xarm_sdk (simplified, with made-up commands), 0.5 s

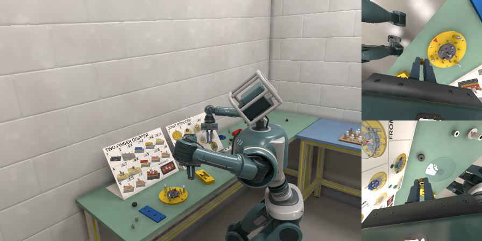R 340 -407 140, -3 33 -94, -100 -7 1, 11. L 370 43 123, 1 1 -100, 100 -2 1, 10. Base. Camera 63 1309 861, 25 -92 -31, -97 -24 -6
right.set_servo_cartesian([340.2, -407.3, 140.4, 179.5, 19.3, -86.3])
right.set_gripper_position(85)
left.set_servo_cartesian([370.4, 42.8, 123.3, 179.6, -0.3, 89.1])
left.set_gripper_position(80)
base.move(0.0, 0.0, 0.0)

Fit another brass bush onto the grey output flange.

right.set_servo_cartesian([390.2, -268.7, 139.3, 179.3, 19.9, -71.2])
right.set_gripper_position(0)
left.set_servo_cartesian([370.4, 42.5, 123.3, 179.5, -0.4, 89.2])
left.set_gripper_position(2)
base.move(0.1, 0.0, 0.0)
